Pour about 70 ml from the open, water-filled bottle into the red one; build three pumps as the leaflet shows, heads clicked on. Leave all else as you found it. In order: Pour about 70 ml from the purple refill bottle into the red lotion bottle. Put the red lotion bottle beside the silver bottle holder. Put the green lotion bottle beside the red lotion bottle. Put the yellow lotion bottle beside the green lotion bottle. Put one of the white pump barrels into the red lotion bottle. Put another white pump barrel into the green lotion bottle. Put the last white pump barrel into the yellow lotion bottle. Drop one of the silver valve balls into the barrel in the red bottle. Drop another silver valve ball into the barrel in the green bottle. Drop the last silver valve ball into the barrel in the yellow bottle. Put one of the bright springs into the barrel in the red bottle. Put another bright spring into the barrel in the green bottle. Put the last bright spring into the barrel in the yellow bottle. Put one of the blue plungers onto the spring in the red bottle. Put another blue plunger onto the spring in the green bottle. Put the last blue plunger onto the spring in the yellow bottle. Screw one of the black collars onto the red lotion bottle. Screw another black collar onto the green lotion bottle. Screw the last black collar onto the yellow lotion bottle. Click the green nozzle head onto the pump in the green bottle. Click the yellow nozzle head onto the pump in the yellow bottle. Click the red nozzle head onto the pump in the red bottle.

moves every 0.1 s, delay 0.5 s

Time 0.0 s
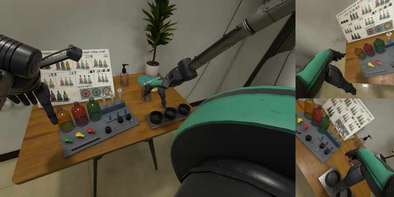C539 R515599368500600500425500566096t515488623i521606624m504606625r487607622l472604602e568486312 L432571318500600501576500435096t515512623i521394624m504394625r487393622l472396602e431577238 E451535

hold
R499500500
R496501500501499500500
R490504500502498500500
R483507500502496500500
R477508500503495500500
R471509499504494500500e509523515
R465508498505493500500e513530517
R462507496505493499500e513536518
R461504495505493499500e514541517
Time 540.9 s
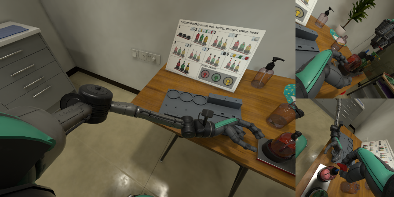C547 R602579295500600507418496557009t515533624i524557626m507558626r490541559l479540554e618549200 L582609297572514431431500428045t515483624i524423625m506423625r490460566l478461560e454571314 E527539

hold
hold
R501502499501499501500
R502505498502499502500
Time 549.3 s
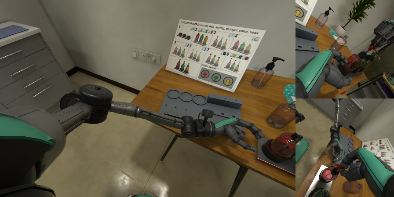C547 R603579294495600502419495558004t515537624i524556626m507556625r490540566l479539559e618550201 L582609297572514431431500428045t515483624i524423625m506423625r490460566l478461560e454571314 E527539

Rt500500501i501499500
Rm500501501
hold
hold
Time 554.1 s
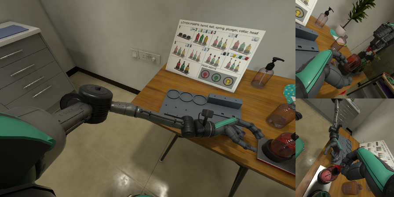C546 R603581294493599510419489558000t515541623i524556625m506552623r490541559l478540554e618550197 L582609297572514431431500428045t515483624i524423625m506423625r490460566l478461560e454571315 E527539

Rt501504499r500501498l500500498
R501508500r500501497
Rl501501498
R501509500
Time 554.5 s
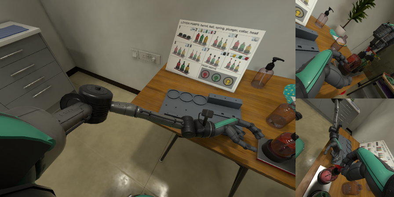C546 R603581294493599510419489558000t515540623i523557625m506552623r490541562l479540556e618550197 L582609297572514431431500428045t515483624i524423625m506423625r490460566l478461560e454571315 E527539

hold
hold
R501506500
R501502500
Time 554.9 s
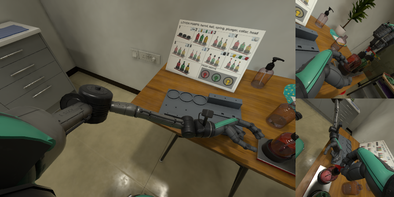C546 R603581294493599510419489558000t515540623i523557625m506552623r490541560l478540554e618550197 L582609297572514431431500428045t515483624i524423625m506423625r490460566l478461560e454571315 E527539

R501499500
R501495500e501495501
R500491500r500501499
R500487500t500499500m501501500
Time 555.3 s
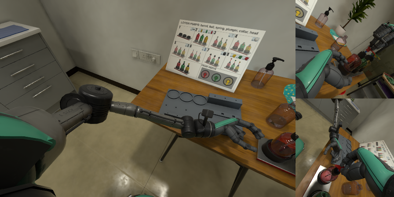C546 R603581294493599510419489558000t515540623i523557625m506552623r490542559l479541553e618550197 L582609297572514431431500428045t515483624i524423625m506423625r490460566l478461560e454571315 E527539

R499489500t499494502i500501501m501504501r500498507l501498507
R500491500
R500494500m500502501l500499505
hold
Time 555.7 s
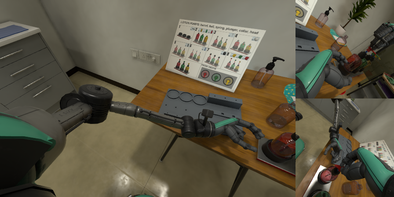C547 R603580294493599509419489558000t516543623i523555624m506553624r490542559l479541553e618549197 L582609297572514431431500428045t515483624i524423625m506423625r490460566l478461560e454571314 E527539

hold
hold
R500497500t500496500i500504500m500504500 L497498502
R500493500t500497500i500503500m500503500 L495495505t500503500i500497500m500497500
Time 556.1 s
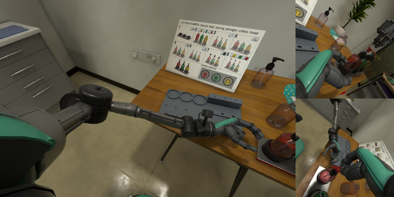C546 R603576294493599509419489558002t515539624i523556625m507556625r490540564l480539558e618548198 L582609297572514431431500428045t515483624i524423625m506423625r490460566l478461560e454571314 E527539

R501489499t500493500i500508500m500508500 L492493508t500505500i500495500m500495500
R502486499t500498500i500502500m500502500 L490492509t500503500i500497500m500498500
R504483498t500493500i500506500m500506500 L488491511t500506500i500494500m500494500
R505482497t500498500i500502500m500502500 L487489512t500502500i500498500m500498500
